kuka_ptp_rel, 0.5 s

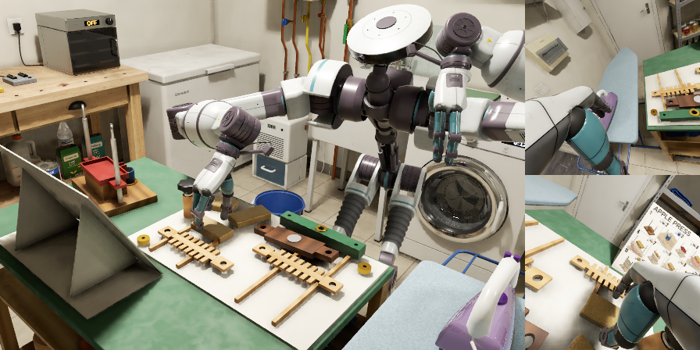R joints 107 54 -61 120 48 -92 67, 749 -219 48, 6 -1 -100, 98 -18 6, 42, tips 22 15 153, 22 101 155, 8 54 93. L joints 151 65 -70 136 91 -112 86, 514 252 286, 0 0 -100, -94 -34 0, 119, tips 21 14 152, 30 -130 154, 6 -130 154. Torso joints 279. Camera 1583 394 684, -78 -44 -44, -50 87 3

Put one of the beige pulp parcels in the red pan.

R: PTP_REL {A1 -1.26, A2 0.25, A3 -0.32, A4 0.16, A5 -1.14, A6 0.94, A7 0.29}
R: GRIP(30.1)
R: SET_thumb({thumb_x 0.1, thumb_y 8.4, thumb_z 0.0})
R: SET_index({index_x 0.0, index_y -5.9, index_z 0.0})
